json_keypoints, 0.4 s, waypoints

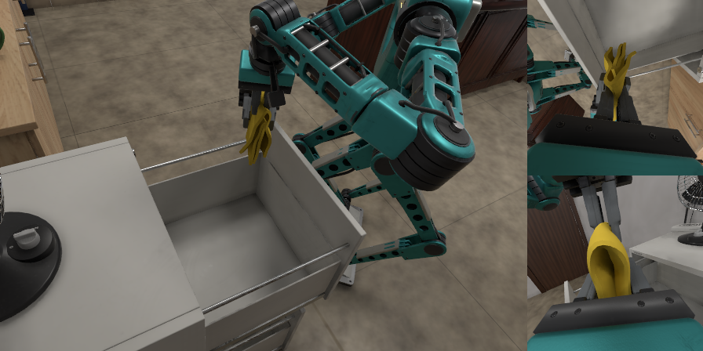R 323 342 813, -26 97 0, 97 26 0, 42. L 320 355 863, 7 -23 -97, 97 26 0, 12. Camera 195 942 1326, 11 -66 -74, -95 -28 11
{"right": {"points": [354.2, 225.7, 813.2, 292.8, 333.4, 813.3, 353.1, 349.6, 813.3]}, "left": {"points": [311.5, 383.6, 979.9, 335.0, 359.7, 863.5, 304.0, 351.3, 863.4]}}

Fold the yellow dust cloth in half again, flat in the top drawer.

{"right": {"points": [354.1, 225.7, 813.5, 295.7, 334.3, 813.5, 350.2, 348.9, 813.5]}, "left": {"points": [311.6, 383.7, 980.0, 334.0, 359.4, 863.6, 304.9, 351.6, 863.5]}}
